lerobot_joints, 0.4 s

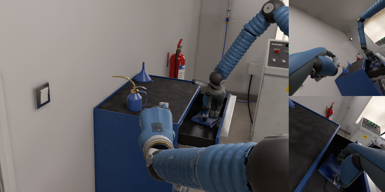R joints 126 36 -3 98 84 42 -32, 599 -687 48, 10 6 -99, -7 -100 -7, 59, tips 27 43 197, 37 128 200, 7 128 199, -22 129 194. L joints 107 49 47 105 -114 31 23, 687 67 293, 32 -70 -64, -27 58 -77, 0, tips 56 -124 151, 50 -175 193, 10 -64 104, -18 -60 95. Torso joints 333. Camera 411 1042 840, 30 -88 -37, -94 -33 4
{"right_j1.pos": 126.0, "right_j2.pos": 36.2, "right_j3.pos": -3.3, "right_j4.pos": 98.3, "right_j5.pos": 84.4, "right_j6.pos": 42.4, "right_j7.pos": -32.4, "right_grip.pos": 39, "right_thumb_x.pos": 26.6, "right_thumb_y.pos": 42.6, "right_thumb_z.pos": 197.1, "right_index_x.pos": 36.8, "right_index_y.pos": 127.8, "right_index_z.pos": 199.7, "right_middle_x.pos": 7.3, "right_middle_y.pos": 127.7, "right_middle_z.pos": 199.1, "right_ring_x.pos": -21.6, "right_ring_y.pos": 128.9, "right_ring_z.pos": 194.0, "left_j1.pos": 107.2, "left_j2.pos": 49.0, "left_j3.pos": 47.4, "left_j4.pos": 105.4, "left_j5.pos": -114.1, "left_j6.pos": 31.4, "left_j7.pos": 23.3, "left_grip.pos": 0, "left_thumb_x.pos": 55.7, "left_thumb_y.pos": -124.0, "left_thumb_z.pos": 150.9, "left_index_x.pos": 50.5, "left_index_y.pos": -175.2, "left_index_z.pos": 193.4, "left_middle_x.pos": 9.8, "left_middle_y.pos": -64.1, "left_middle_z.pos": 103.6, "left_ring_x.pos": -18.4, "left_ring_y.pos": -60.4, "left_ring_z.pos": 94.8, "t1.pos": 333.2}

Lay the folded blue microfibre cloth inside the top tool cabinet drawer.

{"right_j1.pos": 125.3, "right_j2.pos": 36.0, "right_j3.pos": -3.1, "right_j4.pos": 98.1, "right_j5.pos": 84.0, "right_j6.pos": 42.3, "right_j7.pos": -31.7, "right_grip.pos": 38, "right_thumb_x.pos": 26.6, "right_thumb_y.pos": 43.4, "right_thumb_z.pos": 197.1, "right_index_x.pos": 36.8, "right_index_y.pos": 128.3, "right_index_z.pos": 199.7, "right_middle_x.pos": 7.2, "right_middle_y.pos": 127.5, "right_middle_z.pos": 199.1, "right_ring_x.pos": -21.6, "right_ring_y.pos": 128.7, "right_ring_z.pos": 194.0, "left_j1.pos": 107.2, "left_j2.pos": 48.9, "left_j3.pos": 47.4, "left_j4.pos": 105.4, "left_j5.pos": -114.1, "left_j6.pos": 31.4, "left_j7.pos": 23.3, "left_grip.pos": 0, "left_thumb_x.pos": 55.6, "left_thumb_y.pos": -124.0, "left_thumb_z.pos": 150.8, "left_index_x.pos": 50.8, "left_index_y.pos": -174.8, "left_index_z.pos": 194.1, "left_middle_x.pos": 9.8, "left_middle_y.pos": -64.1, "left_middle_z.pos": 103.5, "left_ring_x.pos": -18.4, "left_ring_y.pos": -60.8, "left_ring_z.pos": 95.1, "t1.pos": 333.2}
